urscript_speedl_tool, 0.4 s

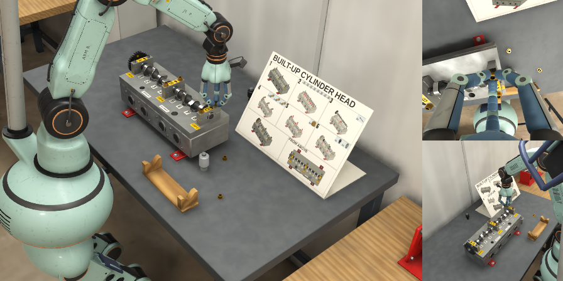R 25 979 1425, 1 100 0, -9 0 -100, 8, tips 0 -12 146, 10 7 146, -10 6 146. Base. Camera 1988, 1 62 78, 100 -1 0

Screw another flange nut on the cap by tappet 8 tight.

speedl(in_tool([-0.001, 0.001, 0.002, -0.01, 0.00, 1.09]), a=5)
rq_move(232)
set_thumb([0.000, -0.025, 0.008])
set_index([0.034, 0.019, 0.015])
set_middle([-0.033, 0.022, 0.015])
set_base([0.000, 0.000, 0.000])
